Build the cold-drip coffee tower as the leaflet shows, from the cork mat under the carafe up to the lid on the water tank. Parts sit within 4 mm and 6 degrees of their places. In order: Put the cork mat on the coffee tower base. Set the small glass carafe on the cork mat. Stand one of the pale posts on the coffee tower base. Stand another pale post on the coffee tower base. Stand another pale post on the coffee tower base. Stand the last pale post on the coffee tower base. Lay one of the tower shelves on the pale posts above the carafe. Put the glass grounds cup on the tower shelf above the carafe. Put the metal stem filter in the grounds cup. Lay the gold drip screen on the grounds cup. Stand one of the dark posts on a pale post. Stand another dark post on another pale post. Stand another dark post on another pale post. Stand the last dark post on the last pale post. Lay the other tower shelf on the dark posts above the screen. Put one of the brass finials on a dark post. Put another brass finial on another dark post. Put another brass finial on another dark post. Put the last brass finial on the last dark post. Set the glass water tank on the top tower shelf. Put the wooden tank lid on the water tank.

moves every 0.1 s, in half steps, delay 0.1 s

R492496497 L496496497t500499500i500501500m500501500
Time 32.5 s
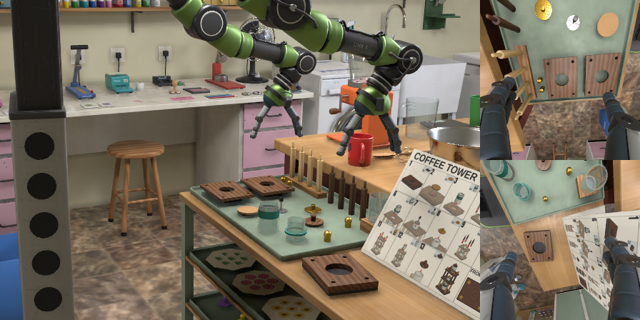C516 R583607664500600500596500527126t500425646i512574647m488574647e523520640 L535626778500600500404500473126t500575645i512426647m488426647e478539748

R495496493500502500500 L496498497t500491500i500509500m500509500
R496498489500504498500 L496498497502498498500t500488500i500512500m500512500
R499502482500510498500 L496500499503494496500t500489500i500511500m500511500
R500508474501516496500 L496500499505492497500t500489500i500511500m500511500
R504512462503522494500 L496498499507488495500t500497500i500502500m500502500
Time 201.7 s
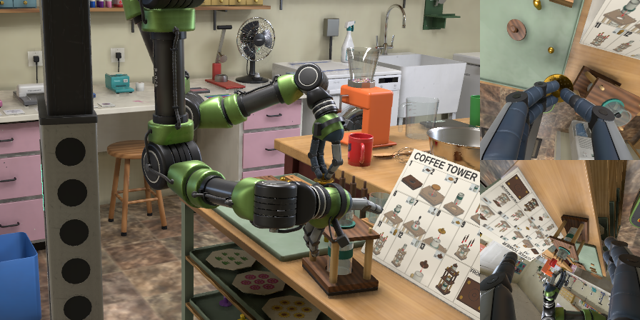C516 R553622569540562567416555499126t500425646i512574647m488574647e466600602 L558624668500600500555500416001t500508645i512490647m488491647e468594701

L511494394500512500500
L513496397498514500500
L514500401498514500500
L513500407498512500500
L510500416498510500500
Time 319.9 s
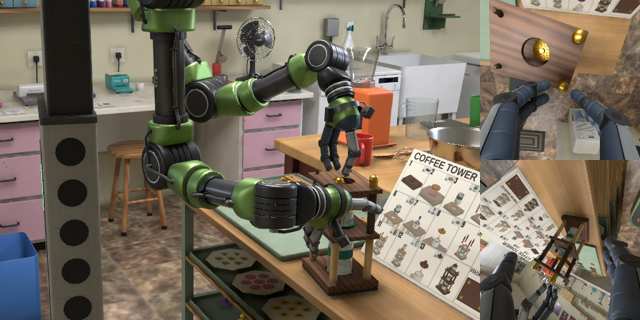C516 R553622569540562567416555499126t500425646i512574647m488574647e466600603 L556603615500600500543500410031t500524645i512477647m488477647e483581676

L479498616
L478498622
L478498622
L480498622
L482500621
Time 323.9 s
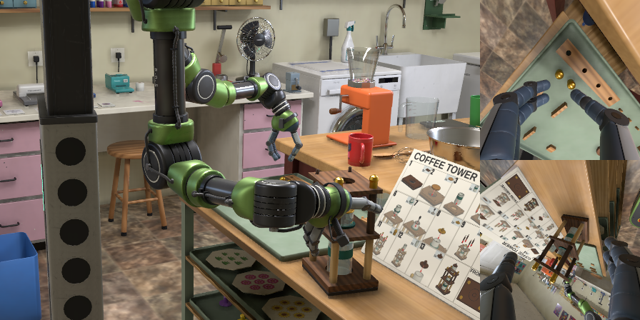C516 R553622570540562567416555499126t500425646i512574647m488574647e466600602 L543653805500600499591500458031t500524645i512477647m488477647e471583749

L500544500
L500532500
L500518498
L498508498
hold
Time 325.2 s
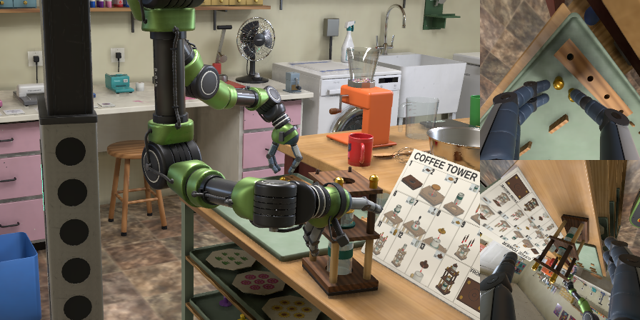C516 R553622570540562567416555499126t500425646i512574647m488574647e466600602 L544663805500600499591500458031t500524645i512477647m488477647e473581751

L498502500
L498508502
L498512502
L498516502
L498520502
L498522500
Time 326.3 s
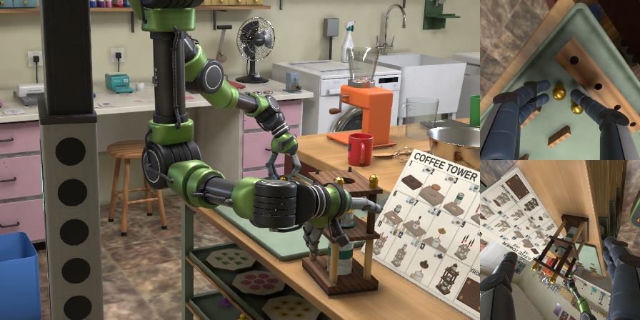C516 R553622570540562567416555499126t500425646i512574647m488574647e466600602 L544671806500600499591500458031t500524645i512477647m488477647e476578755

hold
hold
hold
Lt500495500i500505500m500506500
hold
Li500506500m500506500
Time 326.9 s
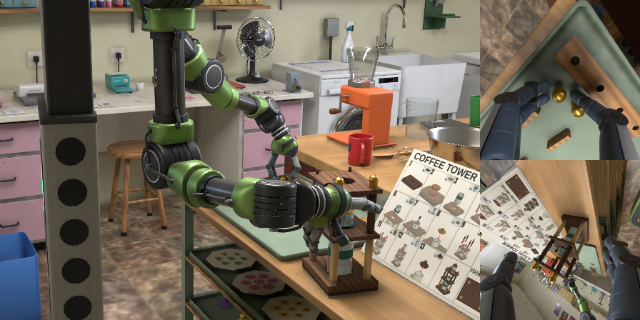C516 R553622570540562567416555499126t500425646i512574647m488574647e466600602 L544672806500600500591500459026t500522645i512479647m488479647e477577755

Lt500495500i500506500m500506500
Li500506500m500506500
Lt500495500i500506500m500506500
Lt500495500i500506500m500506500
Lt500499499i500502499m500502499
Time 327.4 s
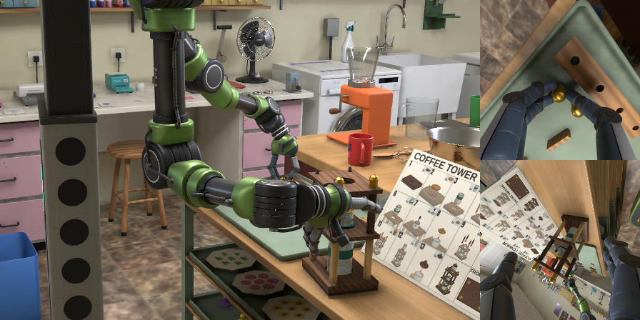C516 R553622570540562567416555499126t500425646i512574647m488574647e466600602 L544672806500600500591500459012t500516646i512487647m488487648e477577755

Lt500495497i500505497m500505497
Lt500489495i500508496m500509496
Lt500486495i500510496m500511496
Lm500510496
Lt500489495
Lm500511495
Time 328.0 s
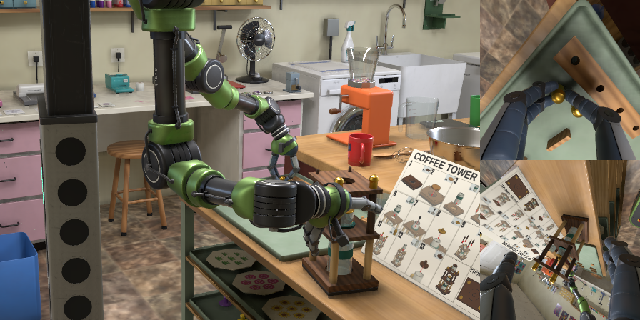C516 R553622570540562567416555499126t500425646i512574647m488574647e466600602 L544672806500600500591500459008t500513644i512489646m488488647e477577755

Lt500490496
Li500510496
hold
hold
L498492500
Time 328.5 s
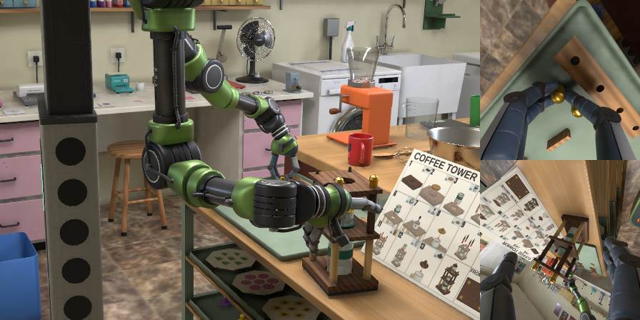C516 R553622570540562567416555499126t500425646i512574647m488574647e466600602 L544672806500600500591500459008t500514644i512489646m488489646e477577755

L498484500
L498470500
L498458500
L496440497
L498426489500502500500
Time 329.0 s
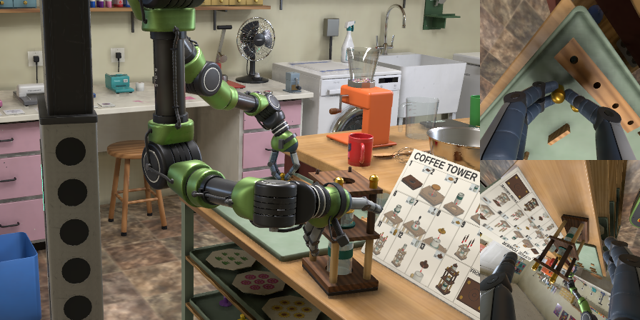C516 R553622570540562567416555499126t500425646i512574647m488574647e466600602 L544668806500600500591500459008t500514644i512489646m488489646e475580753

L500426462500506500500
L505436430500510500500
L510446402498514500500
L512450390498514500500
L513448385498516500500
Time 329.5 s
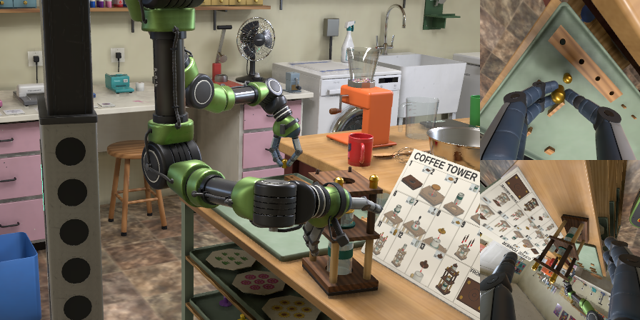C516 R553622570540562567416555499126t500425646i512574647m488574647e466600602 L544654796500600500589500454008t500514644i512489646m488489646e469587743

L513446383500516500500
L513446381500516500500
L515446381500516500500
L515450381498514502500
L513450383498514502500
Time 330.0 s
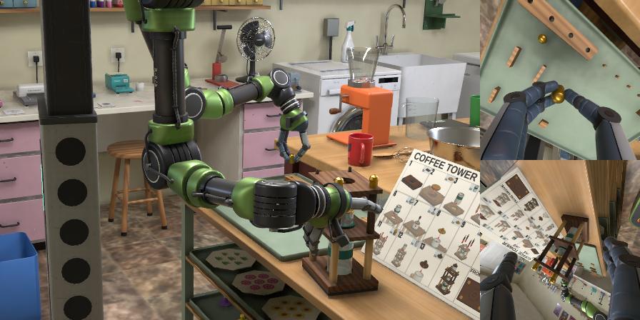C516 R553622570540562567416555499126t500425646i512574647m488574647e466600602 L548642771500600501583500444007t500513644i512489646m488489646e464594729

L513450385498514500500
L512450387498516500500
L512452387498518500500
L514456387498518500500
L516456389500518500500
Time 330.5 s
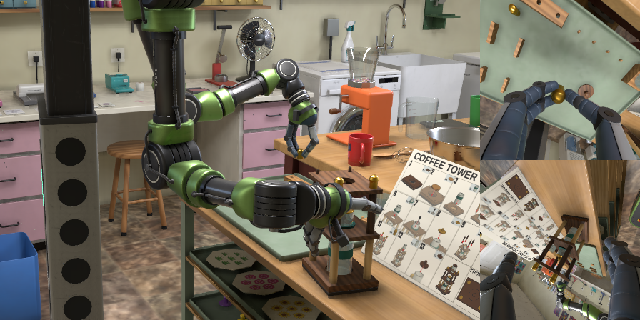C516 R553622570540562567416555499126t500425646i512574647m488574647e466600602 L551632745500600500576500435007t500513644i512489646m488489646e462596721

L516454389500516500500
L516452387498516500500
L515452385498516500500
L517454383498518500500
L519456384498516500500
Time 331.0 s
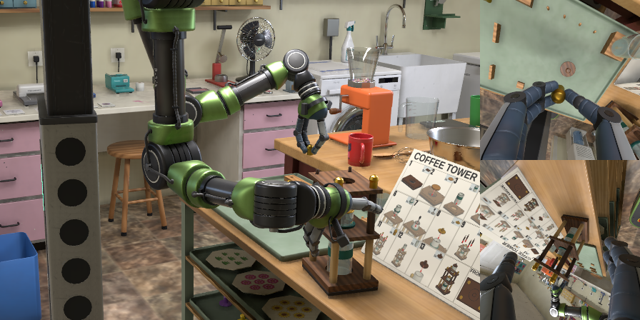C516 R553622570540562567416555499126t500425646i512574647m488574647e466600602 L555622720500600500567500426007t500513644i512489646m488489646e464595715

L521456384498516500500
L521454384498516500500
L519450385500516500500
L519448385500518500500
L519448384500518500500
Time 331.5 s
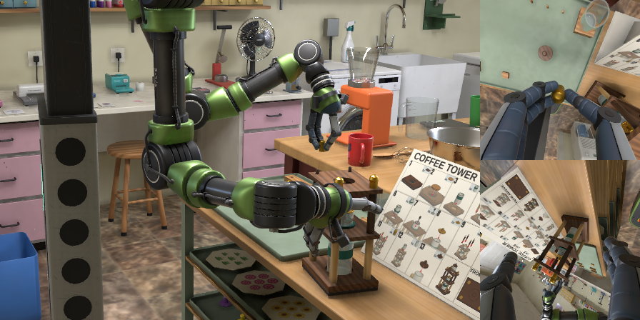C516 R553622570540562567416555499126t500425646i512574647m488574647e466600602 L560612695500600500557500418007t500513644i512489646m488489646e472593709

L520452380498518500500
L518462379498516500500
L517474381
L519486385498508500500
L520494390498506500500
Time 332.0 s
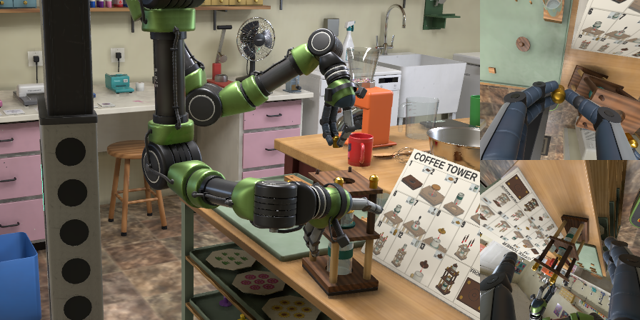C516 R553622569540562567416555499126t500425646i512574647m488574647e466600602 L564603669500600501547501412007t500513644i512489646m488489646e482588699

L517498408498506500500
L514504429
L507510455
L503516472498502498500
L498520486
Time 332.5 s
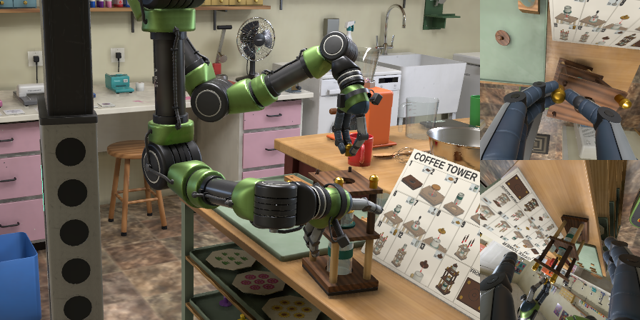C516 R553622569540562567416555499126t500425646i512574647m488574647e466600603 L569604649499600500544500410007t500513644i512489646m488489646e487583691

L497520491
L497512495
hold
hold
hold
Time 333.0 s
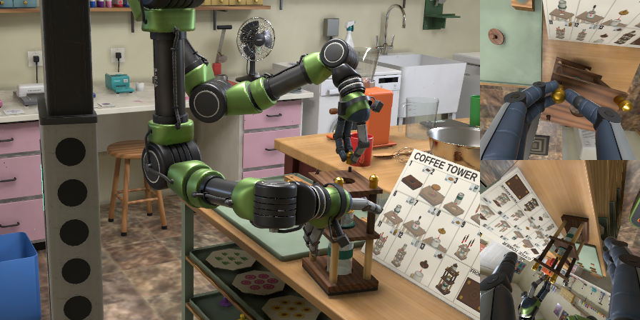C516 R553622569540562567416555499126t500425646i512574647m488574647e466600603 L569607647500600500543500410007t500513644i512489646m488489646e486584690

hold
hold
hold
L495498503
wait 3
L500500502i500510495m500509496
L499502504
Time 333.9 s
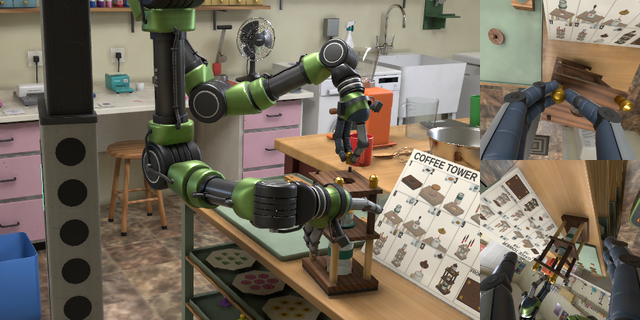C516 R553622569540562567416555499126t500425646i512574647m488574647e466600603 L568607647500600500543500410007t500513644i512489646m488489646e486584691

L499504504
L497506504
L498504502
hold
hold
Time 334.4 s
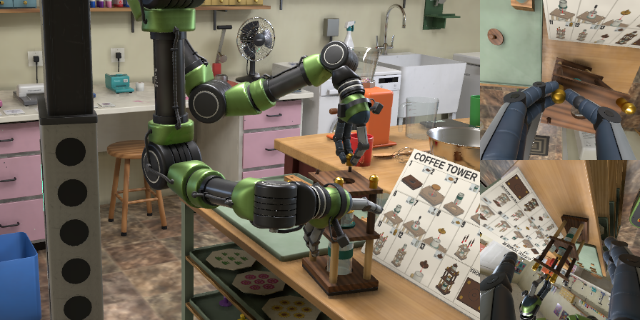C516 R553622569540562567416555499126t500425646i512574647m488574647e466600603 L569609647500600500543500410007t500514644i512490645m488489646e486584691

hold
L498500502
L498502502
L498504502
L496504501
L496506501
L496506501
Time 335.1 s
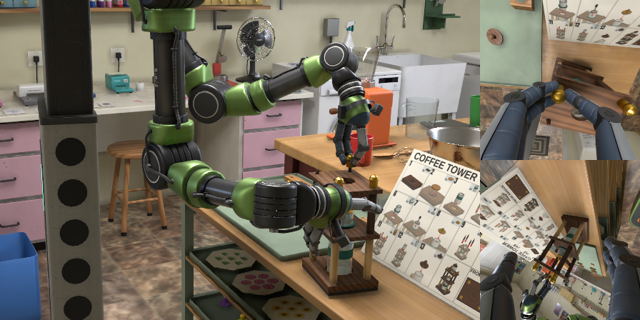C516 R553622569540562567416555499126t500425646i512574647m488574647e466600603 L569610647500600500543500410007t500514644i512490645m488489646e485584691

L498508502
L500508502
L500508502
L498506502
L496504501
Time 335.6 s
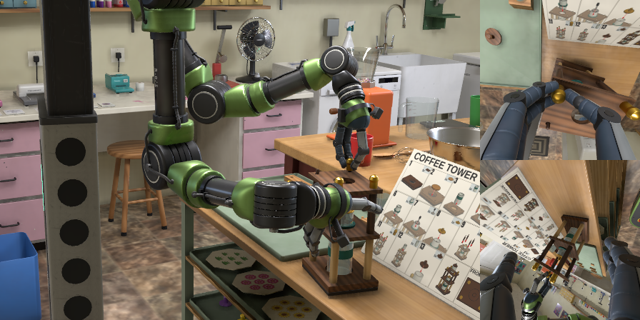C516 R553622569540562567416555499126t500425646i512574647m488574647e466600603 L569611647500600500543500410007t500514644i512490645m488489646e485584691

hold
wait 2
Lt500495498i500505498m500505498
Lt500499500i500501500m500501500
Lt500501500i500499500m500499500
Lt500503500i500497500m500497500
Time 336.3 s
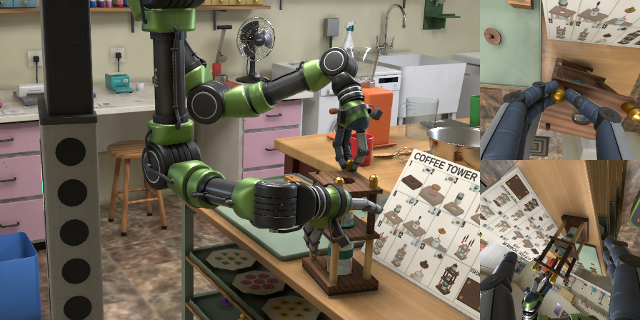C516 R553622569540562567416555499126t500425646i512574647m488574647e466600603 L569612647500600500543500410009t500515644i512489646m488489646e484585691

Lt500504500i500496500m500496500
Lt500508500i500490500m500490500
Lt500508500m500491500
Lt500504500
Lt500501501
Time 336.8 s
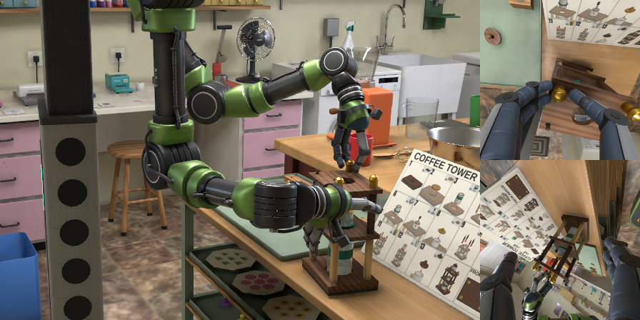C516 R553622569540562567416555499126t500425646i512574647m488574647e466600603 L569612647500600500543500410027t500523645i512479646m488479646e484585691

Lt500500501i500498501
L498498502
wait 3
L498490502
L496482501
L495466503
L495454505
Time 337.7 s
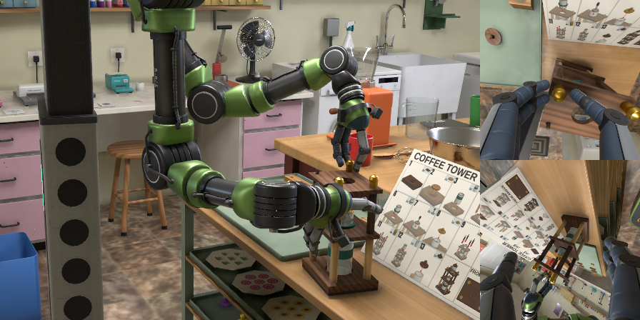C516 R553622569540562567416555499126t500425646i512574647m488574647e466600603 L569611648500600500543500410030t500524646i512477647m488477646e485584691

L493448519
L490450537
L483468570
L478486598
L473506617
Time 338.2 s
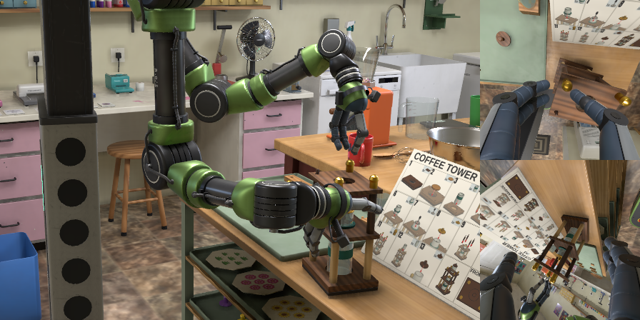C516 R553622569540562567416555499126t500425646i512574647m488574647e466600603 L567602653500600499543499410030t500524646i512477647m488477646e486584693

L472518621
L474528621502494500500
L478534620502488502500
L481540618502484502500
L483544617500484500500
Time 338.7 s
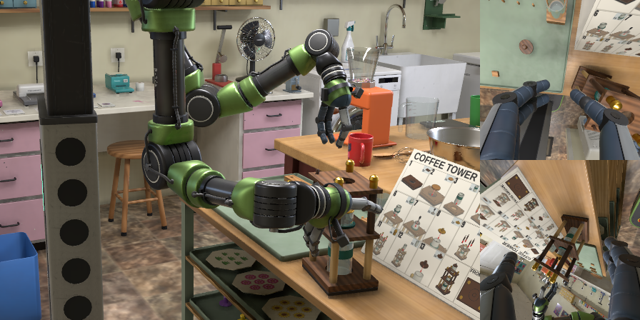C516 R553622570540562567416555499126t500425646i512574647m488574647e466600603 L562605679500600500546499411030t500524646i512477647m488477646e478590704

L484548613500484500500
L482548611500484500500
L483550607502484500500
L483550607502484500500
L481550606502484500500
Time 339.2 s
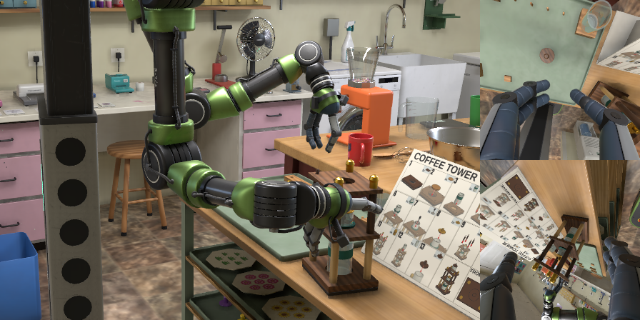C516 R553622570540562567416555499126t500425646i512574647m488574647e466600602 L559616703500600499556499417030t500524646i512477647m488477646e470594712

L481550606500484500500
L479552606500484498500
L479550606502484498500
L478548610502484500500
L478544612502484500500
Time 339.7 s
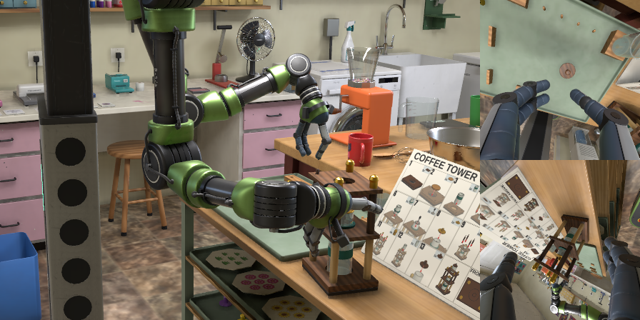C516 R553622570540562567416555499126t500425646i512574647m488574647e466600602 L555627726500600499566499425030t500524646i512477647m488477646e464595717

L479540614500484500500
L481536616500484500500
L483532617502486500500
L485530619502486500500
L487526619502488498500
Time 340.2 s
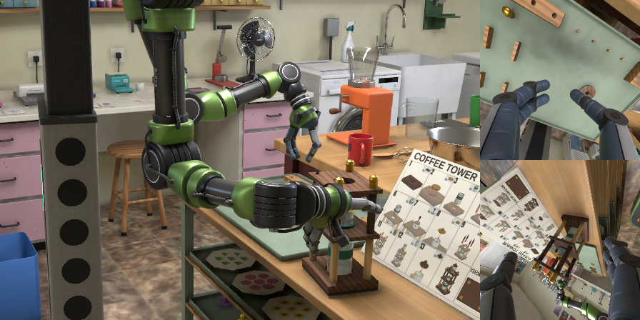C516 R553622570540562567416555499126t500425646i512574647m488574647e466600602 L551636751500600499574500433030t500524646i512477647m488477646e464595723

L487522619502488498500
L487520619502488500500
L489524620500488500500
L489526618500486500500
L490528610502486500500
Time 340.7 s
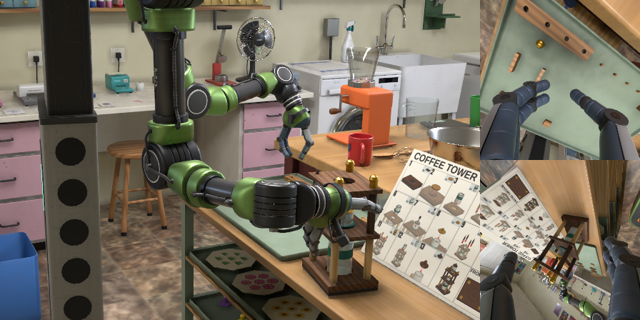C516 R553622570540562567416555499126t500425646i512574647m488574647e466600602 L549642778500600499580500440030t500524646i512477647m488477646e468591734

L492532588502490500500
L494540564502494498500
L498548538
L498554522
L501558508
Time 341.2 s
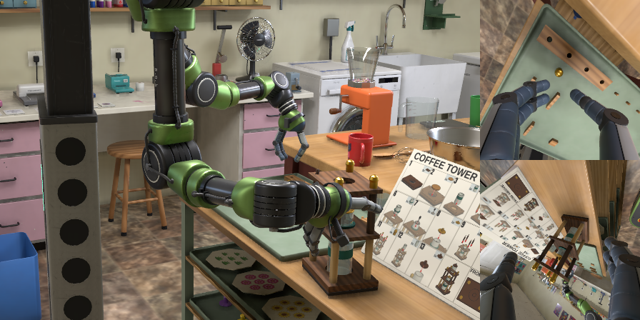C516 R553622570540562567416555499126t500425646i512574647m488574647e466600602 L548650796500600499584500446030t500524646i512477647m488477646e472585745

L498556502
L498546500
L498534500
hold
L498506500
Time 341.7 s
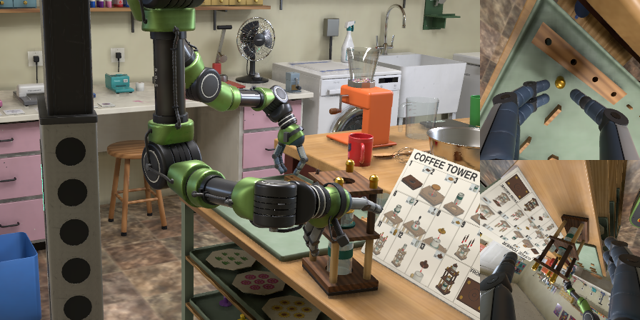C516 R553622570540562567416555499126t500425646i512574647m488574647e466600602 L548662797500600500584500446030t500524646i512477647m488477646e475582748

hold
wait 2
L500498498
hold
L501498496
hold
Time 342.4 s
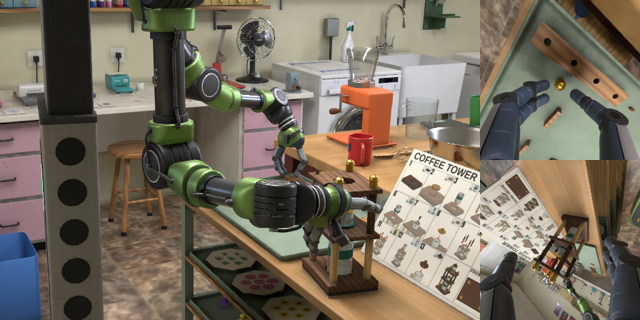C516 R553622570540562567416555499126t500425646i512574647m488574647e466600602 L548663797500600500584500446030t500524646i512477647m488477646e475582748

hold
hold
L498504500
L498508500
L498512500
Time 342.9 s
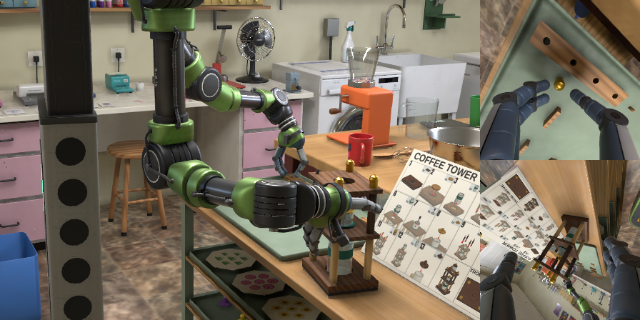C516 R553622570540562567416555499126t500425646i512574647m488574647e466600602 L548663797500600500584500446030t500524646i512477647m488477646e475582748

L498514500
L498518500
L498522500
L498522500
L500522498
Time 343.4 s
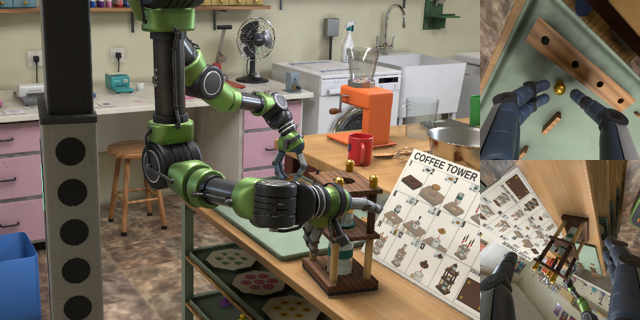C516 R553622570540562567416555499126t500425646i512574647m488574647e466600602 L548667797500600500584500446030t500524646i512477647m488477646e476581749

L500520498
L498516498
hold
L498502500
hold
